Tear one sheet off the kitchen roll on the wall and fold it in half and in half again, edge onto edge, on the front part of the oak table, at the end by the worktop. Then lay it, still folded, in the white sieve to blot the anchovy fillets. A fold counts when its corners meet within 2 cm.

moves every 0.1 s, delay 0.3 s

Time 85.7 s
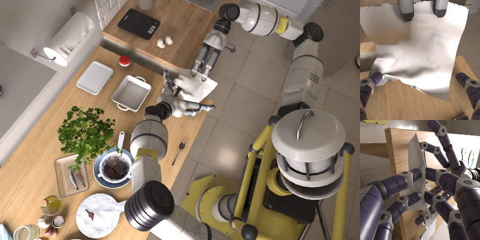C567 R559797440467565431471424442000t529493735i529517736m471514736r471489735e702766489 L546819424555547569579499438202t529659708i529336706m471398733r471598734e499718265

L502501495m500513502
Lm500507501
Lm500499500
L500500500500500500500m500490499
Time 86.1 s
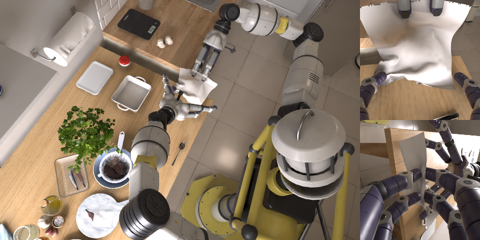C567 R559797440466565431471424442000t529493735i529517736m471514736r471489735e702766489 L547818420550547573583499444202t529659708i529336706m471409735r471594735e496717259

Lm500485497
Lm500487497
Lm500498499r500501500
Lm500504501
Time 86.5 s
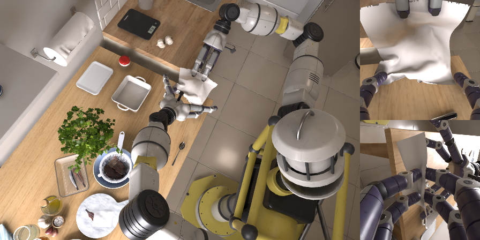C567 R559797440467565431471424442000t529493735i529517736m471514736r471489735e702766489 L547818420550547573583500444202t529659708i529336706m471406735r471594735e495717258

Lr500502500
Lm500503501
L501501495500498499500
L503501488499495499500
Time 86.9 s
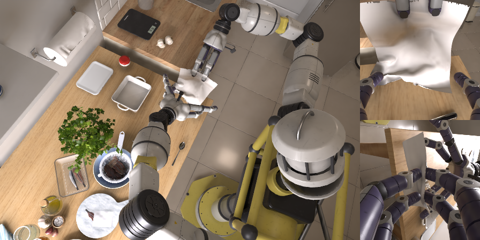C567 R559797440467565431471424442000t529493735i529517736m471514736r471489735e702766489 L547818420550547573583499444202t529659708i529336706m471402734r471595735e496717259

L504501485499494499500m500501500
L504501487499495499500m500502501
L503501491499496499500m500503501
L502501492499497499500m500504501
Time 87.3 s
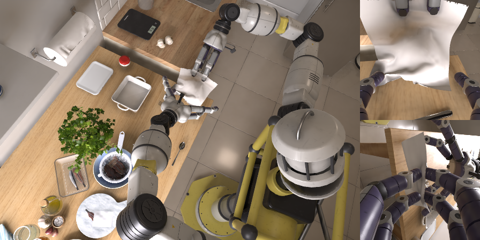C567 R559797440466565431471424442000t529493735i529517736m471514736r471489735e702766489 L547818418548547574585499447202t529659708i529336706m471403734r471596735e494717255

L503501494499498499500m500505500
L501501497
Lm500503500
Lm500499500
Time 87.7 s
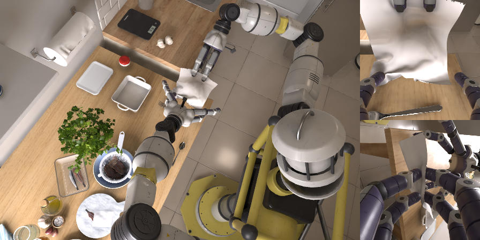C567 R559797439466565431471424442000t529493735i529517736m471514736r471489735e702766489 L549818413542547578588499453202t529659708i529336706m471404735r471596735e490719249

Lm500498500
Lm500496500
Lm500495500
Lm500494500
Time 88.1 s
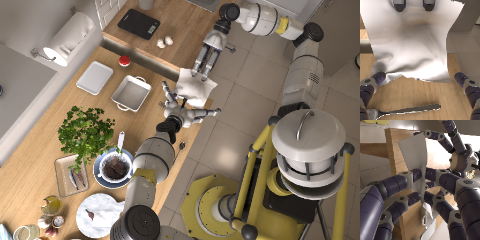C567 R559797439467565431471424442000t529493735i529517736m471514736r471489735e702766489 L549818412541547578589499454202t529659708i529336706m471406735r471596735e489719248

hold
Lm500497499
Lm500500499
Lm500503499
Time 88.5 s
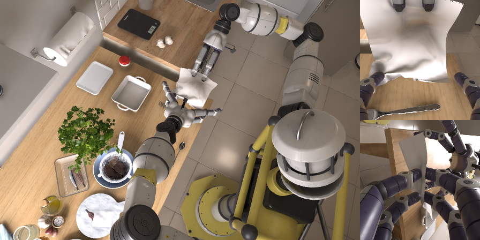C567 R559797440467565431471424442000t529493735i529517736m471514736r471489735e702766489 L549818412541547578589498454202t529659708i529336706m471402735r471596735e489719248

Lm500505499
Lm500507500
L500501500m500507501
Lm500506503
Lm500505504
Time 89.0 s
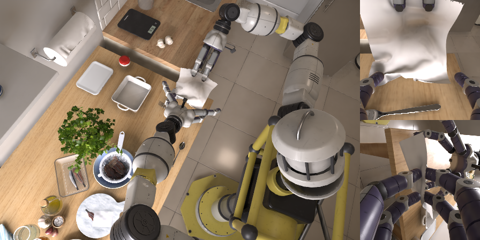C567 R559797440467565431471424442000t529493735i529517736m471514736r471489735e702766489 L549818412542547578589498454202t529659708i529336706m471403733r471596735e489719248

Lm500505504
L501502501500500498500m500501502
L501502501m500498500
Lm500495497
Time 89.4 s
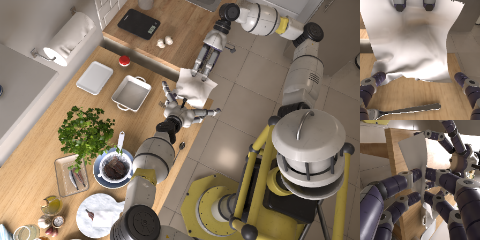C567 R559797439467565431471424442000t529493735i529517736m471514736r471489735e702766489 L548818412541548578589499454202t529659708i529336706m471407735r471596735e489719248

Lm500494496
Lm500494496
Lm500493496
Lm500494498
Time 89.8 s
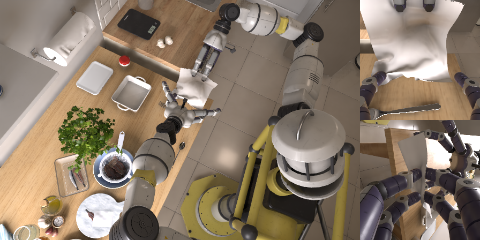C567 R559797440467565431471424442000t529493735i529517736m471514736r471489735e702766489 L549818412541547578589499454202t529659708i529336706m471406736r471596735e488721247

Lm500497500
Lm500504503
L500500500m500506504
L499496499m500506504
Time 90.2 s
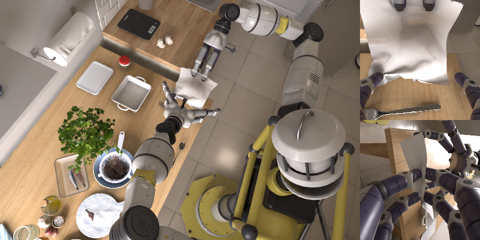C567 R559797440467565431471424442000t529493735i529517736m471514736r471489735e702766489 L549819412542547578589498454202t529659708i529336706m471401732r471596735e489721247

L498491497500499500500m500508504
L495486496500498501500m500504501
L495485495m500499499
L495487496500499501500m500497498
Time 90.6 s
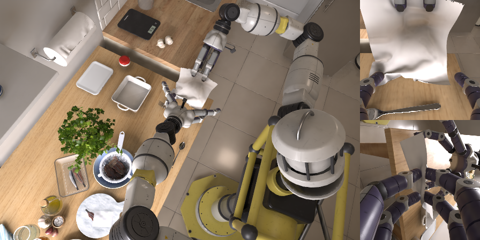C567 R559797440467565431471424442000t529493735i529517736m471514736r471489735e702766489 L548818412541547578589498454202t529659708i529336706m471402735r471596735e489720247

L496491497501499501500m500497498
Lm500498499
L500499499
hold
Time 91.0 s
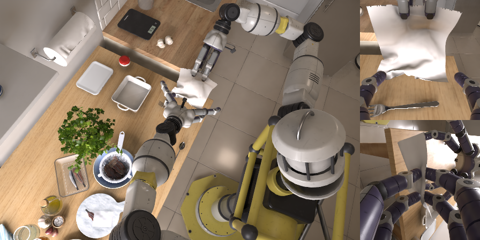C567 R559797440467565431471424442000t529493735i529517736m471514736r471489735e702766489 L546812410539547579590499456202t529659708i529336706m471406736r471596735e489715243

L500500500
hold
Lm500517502r500482502
hold
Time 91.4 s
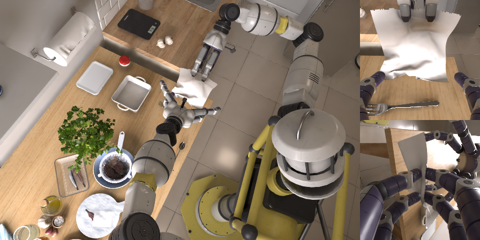C567 R559797440467565431471424442000t529493735i529517736m471514736r471489735e702766489 L546811410538547580590500457202t529659708i529336706m471404735r471596735e489715242

Lm500517502r500483502
Lm500517501r500483501
Lm500516500r500485500
Lm500512499r500488499
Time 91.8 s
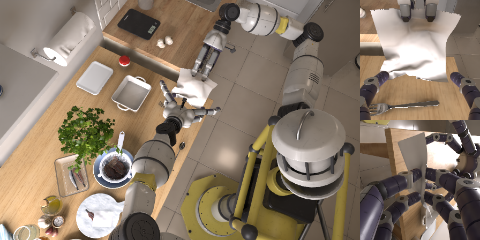C567 R559797440467565431471424442000t529493735i529517736m471514736r471489735e702766489 L546811410538547580590500457202t529659708i529336706m471417736r471582737e489715242

Lm500508498r500492498
Lm500506498r500494498
Lm500505498r500495498
Lm500503499r500497499
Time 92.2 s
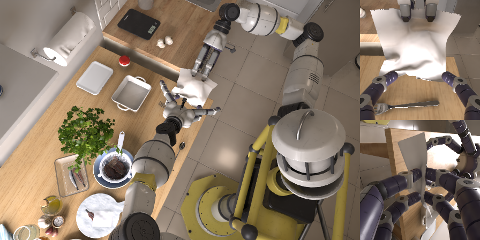C567 R559797440467565431471424442000t529493735i529517736m471514736r471489735e702766489 L546811410538547580590500457202t529659708i529336706m471436737r471564737e489715242

hold
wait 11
L500502508500502500500
L500505514500504500500
L500509515500504500500
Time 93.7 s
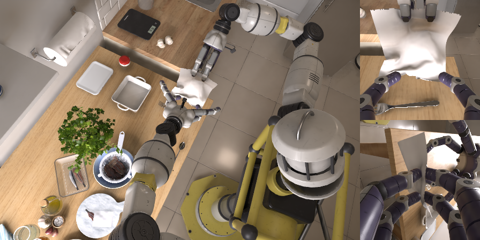C567 R559797440467565431471424442000t529493735i529517736m471514736r471489735e702766489 L546811410538547580590500457202t529659708i529336706m471443734r471557734e489715242

L500511510500503500500
L499511505
L500510502
L500509500
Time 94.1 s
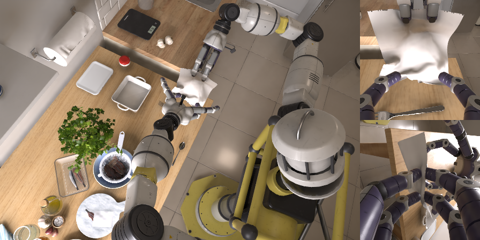C567 R559797440467565431471424442000t529493735i529517736m471514736r471489735e702766490 L546813414542547578588500452202t529659708i529336706m471443734r471557734e492714248

L500507499
L499507500
L500507500
L500506500
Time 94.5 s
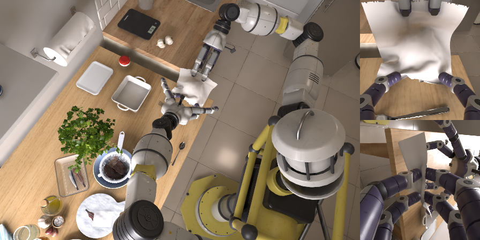C567 R559797440467565431471424442000t529493735i529517736m471514736r471489735e702766490 L546817415543547577587500451202t529659708i529336706m471443734r471557734e491718251

Lm500500501
Lm500501501r500499501
hold
hold
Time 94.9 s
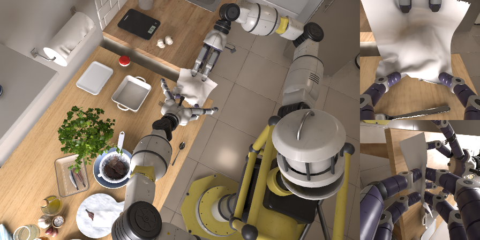C567 R559797439467565431471424442000t529493735i529517736m471514736r471489735e702766489 L546819415543546578587500451202t529659708i529336706m471443734r471557734e490720250

Lr500499501
Lm500483501
hold
Lm500483500r500499500
Lm500483500r500501499
Lm500483499r500502499
Lm500483499r500503499
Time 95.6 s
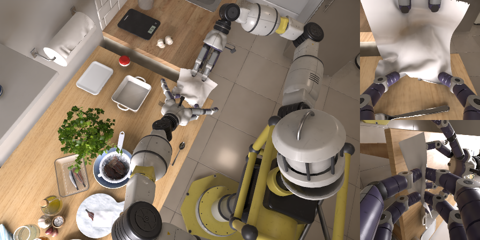C567 R559797439467565431471424442000t529493735i529517736m471514736r471489735e702766489 L546819415543546577587500451202t529659708i529336706m471437735r471556735e490720250

Lm500483499r500504500
hold
hold
hold
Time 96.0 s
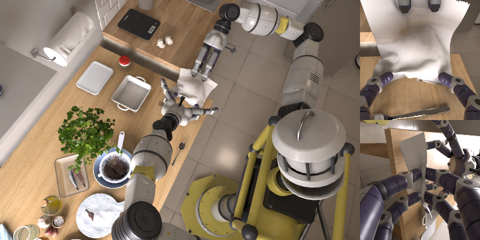C567 R559797439467565431471424442000t529493735i529517736m471514736r471489735e702766489 L546819415543546578587500451202t529659708i529336706m471424735r471556734e490720250

hold
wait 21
L499498499499500500500
L500492497498500499500
L506488495498500498500m500506501r500498501
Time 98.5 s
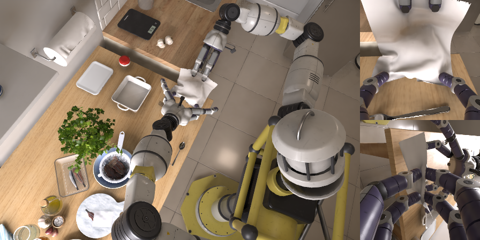C567 R559797439467565431471424442000t529493735i529517736m471514736r471489735e702766489 L546819415543546578588500452202t529659708i529336706m471414734r471557734e490720250

L511489492498500498500m500506501
L514494492498501498500m500504500
L509498495m500499500
hold
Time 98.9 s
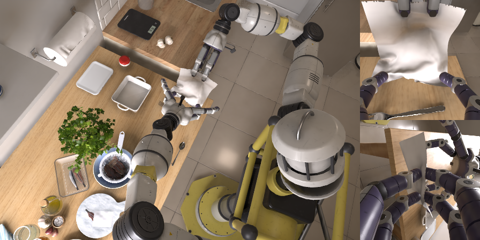C567 R559797439467565431471424442000t529493735i529517736m471514736r471489735e702766489 L547815414544547577588497452202t529659708i529336706m471414735r471558734e492716250

L500501500m500499500
L500500500500500500500
Lt500499500
L503502500500500499500
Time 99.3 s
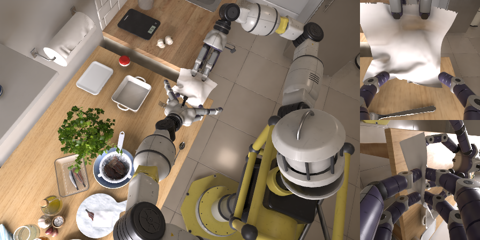C567 R559797440467565431471424442000t529493735i529517736m471514736r471489735e702766489 L550814412545547576587495452202t529659708i529336706m471415735r471557735e493713249

L507506499499500498500
L509509500499500497500t500501500
L506508501499500498500
L503506501
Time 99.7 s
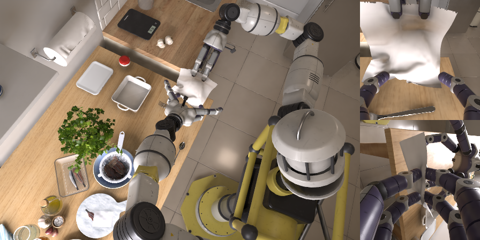C567 R559797440467565431471424442000t529493735i529517736m471514736r471489735e702766489 L551815412545547576587494452202t529658708i529336706m471415735r471557735e492714249

L501504501499500499500m500499500
Lt500499500
Lm500498500
hold
